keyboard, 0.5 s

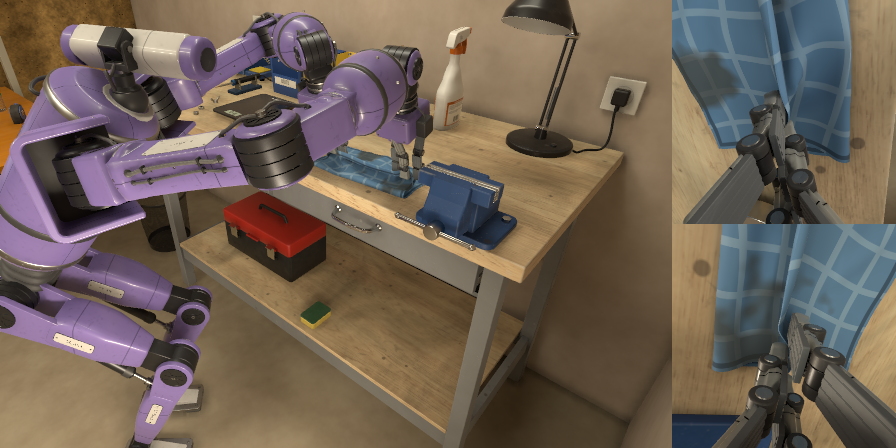R 156 454 908, 16 97 20, 60 -26 76, 0. L -6 455 1036, 16 97 20, -60 26 -76, 0. Camera 1397, 0 55 84, 100 0 0

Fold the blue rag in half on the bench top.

R> d12 f10 w20 L> d14 f9 w22
